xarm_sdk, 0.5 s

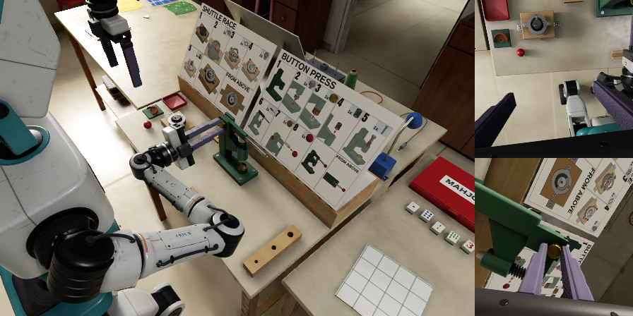R 529 -2 192, 100 -6 0, 2 33 94, 22. L 379 225 343, 0 0 -100, 0 -100 0, 128. Base. Camera 107 -556 833, 44 49 -75, 74 -67 0
right.set_servo_cartesian([528.8, -2.4, 192.0, 90.1, 19.4, 86.7])
right.set_gripper_position(148)
left.set_servo_cartesian([378.6, 224.9, 343.3, 180.0, 0.0, 0.1])
left.set_gripper_position(850)
base.move(0.0, 0.0, 0.0)

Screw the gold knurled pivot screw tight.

right.set_servo_cartesian([529.0, -3.0, 192.9, 89.3, -24.5, 86.7])
right.set_gripper_position(125)
left.set_servo_cartesian([378.6, 225.0, 343.2, 180.0, 0.0, 0.1])
base.move(0.1, 0.0, 0.0)
